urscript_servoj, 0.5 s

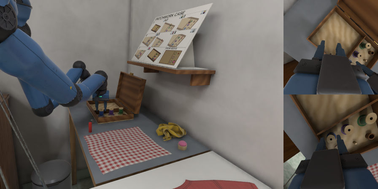R joints -53 46 55 6 -82 -17, 472 338 59, 12 32 -94, 94 -34 0, 39. L joints 38 10 123 4 -98 -5, 472 495 123, 50 28 -82, 50 -86 0, 39. Torso joints 585. Base. Camera 185 -682 420, 47 85 -24, 88 -47 6
servoj([-0.9205, 0.8021, 0.9654, 0.1044, -1.4330, -0.3030]) # right
rq_move(149) # right
servoj([0.6554, 0.1683, 2.1515, 0.0785, -1.7150, -0.0925]) # left
rq_move(148) # left
set_torso([0.585])
set_base([0.000, 0.000, 0.0000])

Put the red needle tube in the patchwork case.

servoj([-0.9046, 0.4477, 1.6023, 0.1040, -1.6204, -0.1983]) # right
servoj([0.6559, 0.1685, 2.1505, 0.0789, -1.7144, -0.0928]) # left
set_base([0.000, 0.000, 0.0002])
